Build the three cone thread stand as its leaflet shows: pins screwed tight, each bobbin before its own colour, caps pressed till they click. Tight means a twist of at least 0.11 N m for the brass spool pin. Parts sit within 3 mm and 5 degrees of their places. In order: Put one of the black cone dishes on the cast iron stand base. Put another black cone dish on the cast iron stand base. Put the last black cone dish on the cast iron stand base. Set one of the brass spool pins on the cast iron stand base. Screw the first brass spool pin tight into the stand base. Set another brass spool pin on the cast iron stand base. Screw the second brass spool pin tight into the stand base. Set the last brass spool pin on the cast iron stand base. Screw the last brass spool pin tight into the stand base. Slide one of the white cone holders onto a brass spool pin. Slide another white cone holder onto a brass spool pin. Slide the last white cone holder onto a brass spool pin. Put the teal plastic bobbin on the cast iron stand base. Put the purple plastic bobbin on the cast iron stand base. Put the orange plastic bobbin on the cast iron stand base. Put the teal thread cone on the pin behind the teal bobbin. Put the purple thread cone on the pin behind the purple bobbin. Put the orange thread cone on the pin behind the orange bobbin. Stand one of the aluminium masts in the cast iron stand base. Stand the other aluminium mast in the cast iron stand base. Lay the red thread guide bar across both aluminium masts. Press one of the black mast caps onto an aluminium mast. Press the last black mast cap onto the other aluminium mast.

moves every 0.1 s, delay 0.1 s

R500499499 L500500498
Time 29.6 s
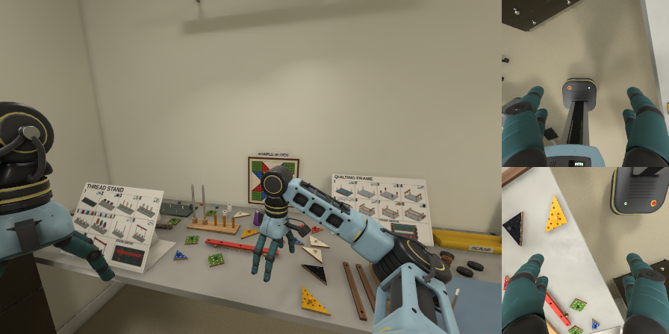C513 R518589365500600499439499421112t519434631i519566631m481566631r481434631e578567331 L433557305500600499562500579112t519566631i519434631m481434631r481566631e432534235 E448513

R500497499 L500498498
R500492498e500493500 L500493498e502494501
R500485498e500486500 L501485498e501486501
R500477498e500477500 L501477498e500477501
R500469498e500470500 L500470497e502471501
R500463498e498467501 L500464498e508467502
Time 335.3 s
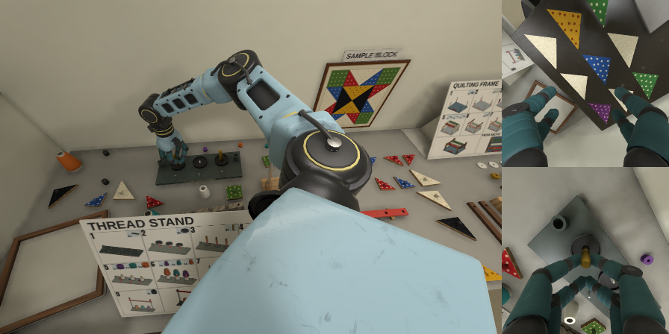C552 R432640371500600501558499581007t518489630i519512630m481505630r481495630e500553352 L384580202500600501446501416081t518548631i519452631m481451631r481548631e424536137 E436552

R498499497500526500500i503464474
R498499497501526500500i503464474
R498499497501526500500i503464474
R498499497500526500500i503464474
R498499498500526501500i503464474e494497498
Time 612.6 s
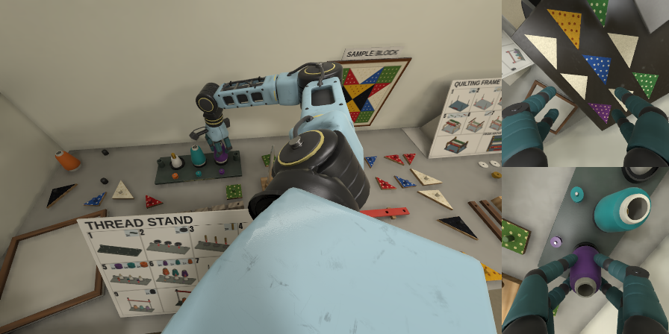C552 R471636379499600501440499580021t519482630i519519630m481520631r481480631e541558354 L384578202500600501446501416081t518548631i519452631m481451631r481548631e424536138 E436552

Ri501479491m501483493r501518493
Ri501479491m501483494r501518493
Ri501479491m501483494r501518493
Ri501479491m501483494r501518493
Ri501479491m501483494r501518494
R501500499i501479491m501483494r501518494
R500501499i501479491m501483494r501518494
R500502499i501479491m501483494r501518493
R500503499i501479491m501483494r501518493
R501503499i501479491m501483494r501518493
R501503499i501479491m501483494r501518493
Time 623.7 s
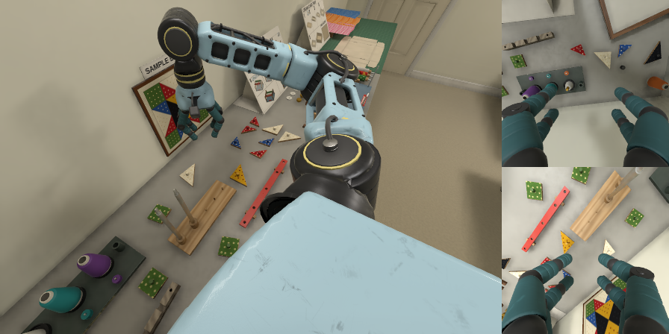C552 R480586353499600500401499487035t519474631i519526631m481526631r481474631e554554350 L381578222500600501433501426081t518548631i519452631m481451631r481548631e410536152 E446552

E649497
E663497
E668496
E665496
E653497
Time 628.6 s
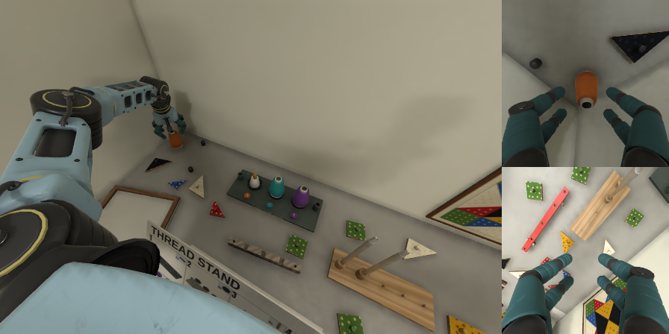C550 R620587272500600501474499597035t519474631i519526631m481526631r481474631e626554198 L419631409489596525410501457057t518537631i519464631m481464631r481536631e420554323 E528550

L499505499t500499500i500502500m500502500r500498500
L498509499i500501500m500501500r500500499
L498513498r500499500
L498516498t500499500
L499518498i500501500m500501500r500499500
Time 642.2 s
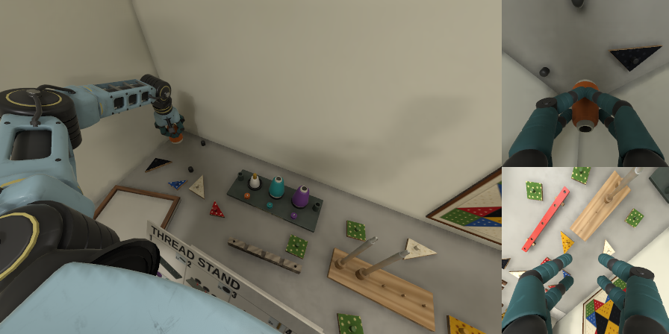C550 R620587272500600501474499597035t519474631i519526631m481526631r481474631e627554198 L425625402489596526409501457000t518504631i519494631m481476631r481525631e410550316 E528550

L532481473500510500500
L535488472499513500500
L538493472499516500500
L540495472499517500500
L542495472500517500500
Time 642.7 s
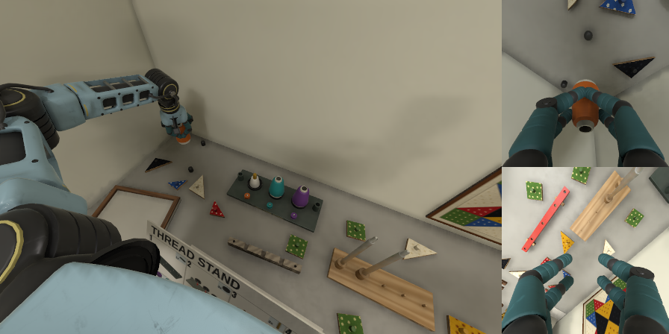C550 R620587272500600501474499597035t519474631i519526631m481526631r481474631e627554198 L438619392492596527404500471000t518504631i519494631m481476631r481525631e406548312 E528550

L542496472500517500500
L543495472500517499500
L542495473499518499500
L542496472499518499500
L542497472499518500500
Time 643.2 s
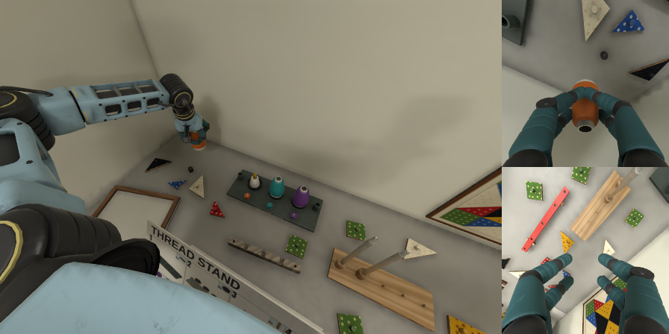C550 R620587272500600501474499597035t519474631i519526631m481526631r481474631e626554198 L455618382498596528400500494000t518504631i519494631m481476631r481525631e405548312 E528550

L542497472500517500500e509495507
L542497472500517500500e509494508
L541497472500517499500e510493508
L542497471499517499500
L541497472499517499500
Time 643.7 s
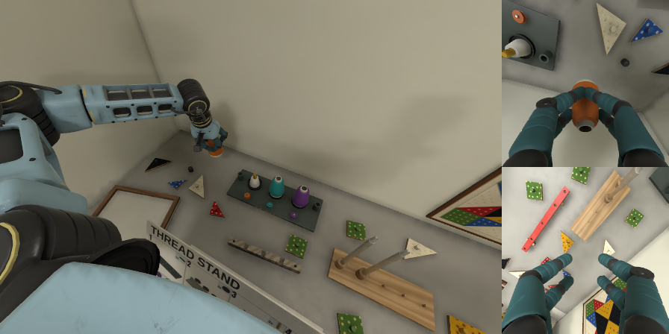C550 R620587272500600501474499597035t519474631i519526631m481526631r481474631e626554198 L471616372505596528401500517000t518504631i519494631m481476631r481525631e408546314 E528550

L541496472500517500500
L541496472500517500500
L542496472500517500500
L542498474500514499500
L541500476500510499500
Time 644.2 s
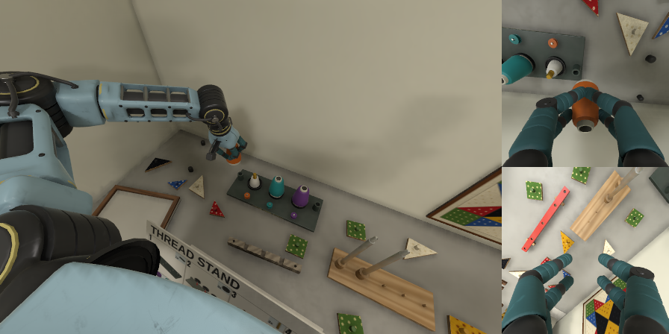C550 R620587272500600501474499597035t519474631i519526631m481526631r481474631e626554198 L488615362510596526408500539000t518504631i519494631m481476631r481525631e415544319 E528550

L539504478500506499500
L535508480e529495515
L526514484
L517517489
L509518494
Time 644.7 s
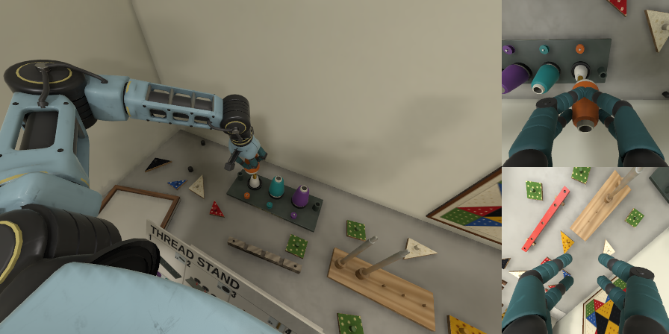C550 R620587272500600501474499597035t519474631i519526631m481526631r481474631e626554198 L502618355513596525411500545000t518504631i519494631m481476631r481525631e424543325 E528550

L503516497
L500511498
hold
L499502499500500500500
hold
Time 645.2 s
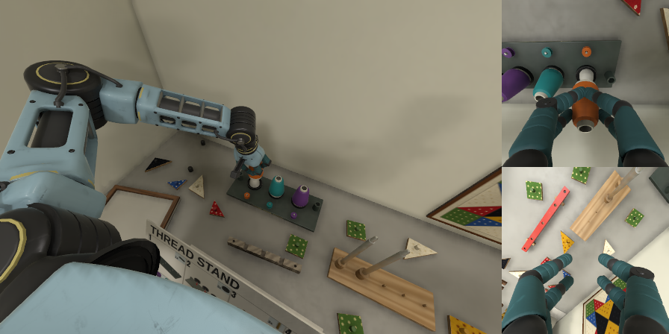C550 R620586272500600501474499597035t519474631i519526631m481526631r481474631e626554198 L504623354513596525411500545000t518504631i519494631m481476631r481525631e426544326 E528550

hold
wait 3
L498500500
hold
hold
hold
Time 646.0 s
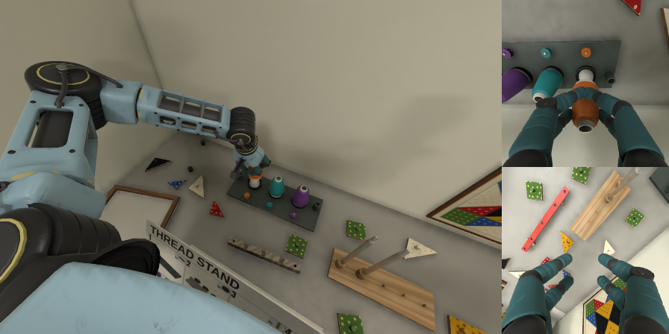C550 R620587272500600501474499597035t519474631i519526631m481526631r481474631e626554198 L503623354513596525411500545000t518504631i519494631m481476631r481525631e426544326 E528550

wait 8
L499501500
L498503501
L498507501
L499509501
L499512500
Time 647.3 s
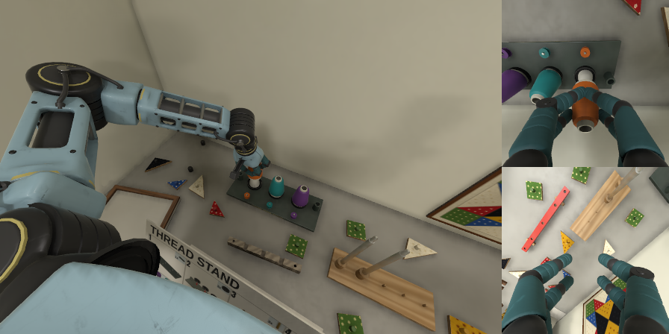C550 R620587272500600501474499597035t519474631i519526631m481526631r481474631e626554198 L503625355513596525411500545000t518504631i519494631m481476631r481525631e426545326 E528550

L499513500
L499514499
L499514499
L500514499
L500514499
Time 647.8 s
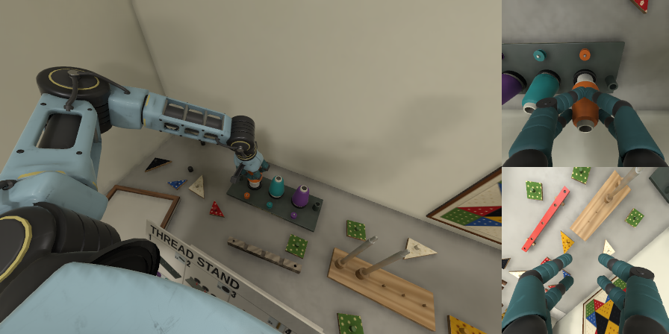C550 R620587272500600501474499597035t519474631i519526631m481526631r481474631e626554198 L503631355513596525411500545000t518504631i519494631m481476631r481525631e427547327 E528550

L500513499
L499511500
L499508499
L498506499
hold
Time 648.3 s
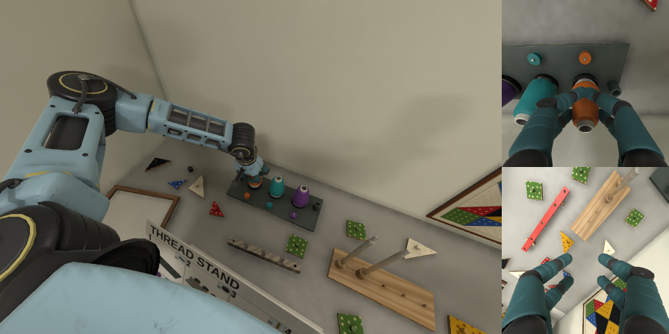C550 R620587272500600501474499597035t519474631i519526631m481526631r481474631e626554198 L503635355513596525411500545000t518504631i519494631m481476631r481525631e428549327 E528550

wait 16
L499501500
L499502500
L499504500
L499505500
L499506500
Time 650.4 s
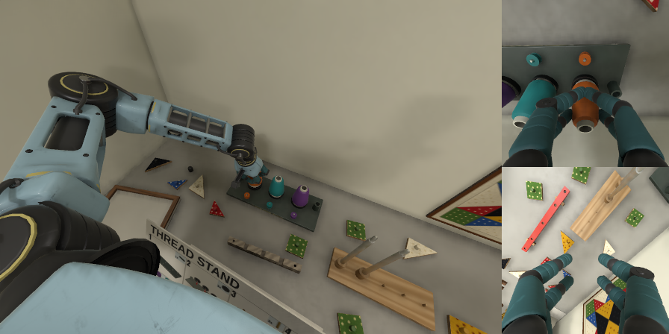C550 R620587272500600501474499597035t519474631i519526631m481526631r481474631e626554199 L503635355513596525411500545000t518504631i519494631m481476631r481524631e428549327 E528550

L499506500
L499506500
L499506500r500476491
Re500499501 Le500507500
L498506501
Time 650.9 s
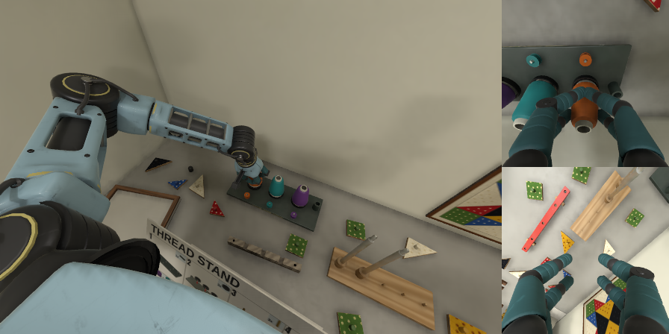C550 R620587272500600501474499597035t519474631i519526631m481526631r481474631e626554199 L503636355513596526411500545000t518504631i519494631m481474631r481523630e429550328 E528550

hold
hold
hold
hold
hold
hold
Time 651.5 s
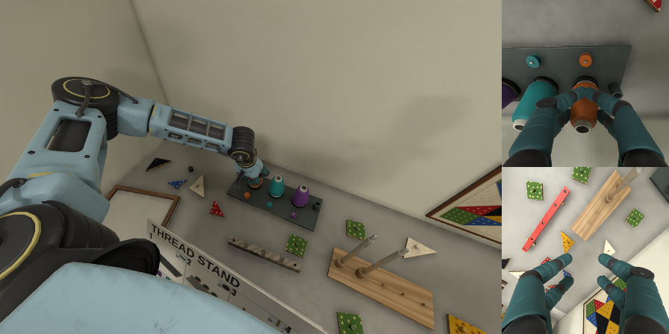C550 R620587272500600501474499597035t519474631i519526631m481526631r481474631e626554199 L503636355513596526411500545000t518504631i519494631m481474631r481522630e428551328 E528550

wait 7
L499504501
L499503501
L498502501
L498501501
L498500501
L499499501
L499498500
hold
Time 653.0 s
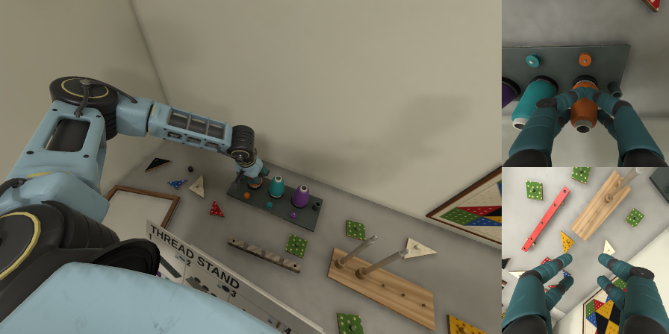C550 R620587272500600501474499597035t519474631i519526631m481526631r481474631e626554199 L503636355513596525411500545000t518504631i519494631m481474631r481523630e428551327 E528550

hold
hold
L499499499
hold
hold
hold
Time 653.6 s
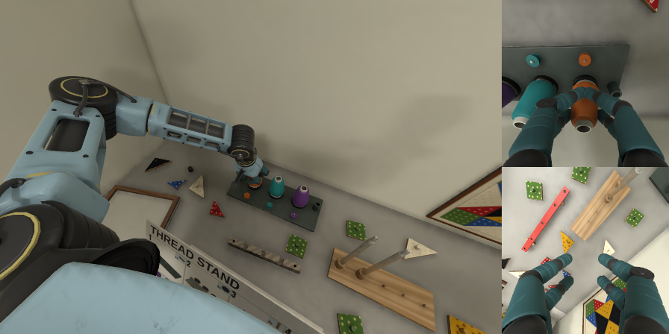C550 R620587272500600501474499597035t519474631i519526631m481526631r481474631e626554198 L503636354513596525411500545000t518504631i519494631m481474631r481523630e428551327 E528550

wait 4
L499499500499500500500
L499499500498500499500
hold
L499499500498500499500
L499500500
